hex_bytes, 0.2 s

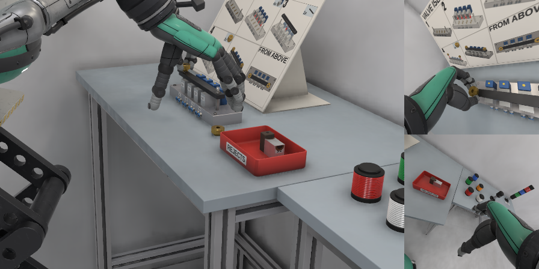R -5 279 851, 0 100 0, 98 0 18, 96, tips 15 -12 123, 21 106 124, 4 106 125, -13 107 122, -28 104 102. L -35 382 1445, 0 100 0, -50 0 -87, 20, tips 16 -29 124, 24 -63 126, 7 -64 125, -10 -41 59, -21 -39 53. Camera 466, 1 36 93, 100 -2 0

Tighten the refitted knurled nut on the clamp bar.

8008008008008008000008008008008008008008008008008008008008008008007FD8017FF7FB802AFCF2E8008008008008008008008008008008008007FC7F27F8
